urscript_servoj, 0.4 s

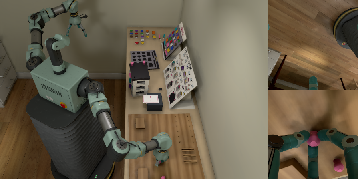R joints 94 133 -115 101 -120 82 -117, 23 -660 37, 0 0 -100, -45 -89 0, 16, tips 0 -15 145, 14 8 146, -14 8 145. L joints 110 44 -100 75 -119 121 -100, 560 328 309, 0 0 -100, 0 -100 0, 142, tips 0 82 147, 71 -41 147, -71 -41 147. Torso joints 361. Base. Camera -634 -809 1391, 60 31 -74, 48 -88 2
servoj([1.6398, 2.3198, -2.0031, 1.7567, -2.1002, 1.4259, -2.0418]) # right
rq_move(227) # right
set_thumb([0.000, -0.015, 0.145]) # right
set_index([0.014, 0.008, 0.146]) # right
set_middle([-0.014, 0.008, 0.145]) # right
servoj([1.9281, 0.7605, -1.7408, 1.3144, -2.0687, 2.1184, -1.7495]) # left
rq_move(0) # left
set_thumb([0.000, 0.082, 0.147]) # left
set_index([0.071, -0.041, 0.147]) # left
set_middle([-0.071, -0.041, 0.147]) # left
set_torso([0.361])
set_base([0.000, 0.000, 0.0000])

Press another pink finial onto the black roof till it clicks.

servoj([1.5278, 2.3453, -1.8151, 1.8161, -2.0593, 1.5419, -2.0833]) # right
rq_move(254) # right
set_thumb([0.000, 0.003, 0.135]) # right
set_index([-0.011, -0.007, 0.129]) # right
set_middle([0.010, -0.005, 0.129]) # right
servoj([1.9194, 0.7636, -1.7376, 1.3201, -2.0694, 2.1104, -1.7423]) # left
set_torso([0.365])
set_base([0.000, 0.000, -0.0001])
